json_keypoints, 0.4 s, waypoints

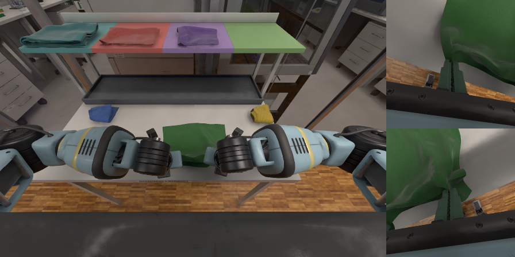R 386 -90 875, 35 0 -94, -24 -97 -9, 2. L 381 90 871, 34 0 -94, 14 -99 5, 2. Base. Head 0 52. Camera 170 0 1347, 62 0 -78, 0 -100 0
{"right": {"points": [344.1, -90.2, 988.1, 388.3, -79.5, 876.5, 383.0, -100.6, 874.5]}, "left": {"points": [340.1, 89.4, 983.7, 382.9, 79.1, 871.5, 379.9, 100.9, 870.5]}, "base": [0.0, 0.0, 0.000], "head": [-0.001, 0.899]}

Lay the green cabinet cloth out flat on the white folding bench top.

{"right": {"points": [321.4, -91.5, 972.1, 361.3, -81.4, 859.0, 357.3, -100.9, 857.6]}, "left": {"points": [315.1, 89.7, 966.9, 354.8, 79.9, 853.7, 352.7, 99.8, 853.0]}, "base": [0.2, 0.0, 0.000], "head": [-0.001, 0.898]}
